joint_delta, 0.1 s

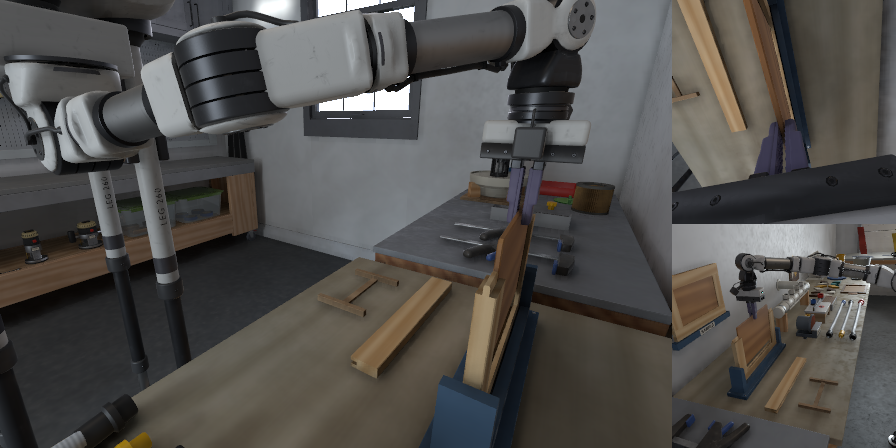R joints 2 99 -83 57 -86 101 -36, 827 290 1067, 0 0 -100, 100 1 0, 5. Torso joints 682. Base. Camera 877 -206 1188, -55 78 -30, 81 58 0

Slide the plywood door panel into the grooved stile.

R505488495513495488505495 B500500500
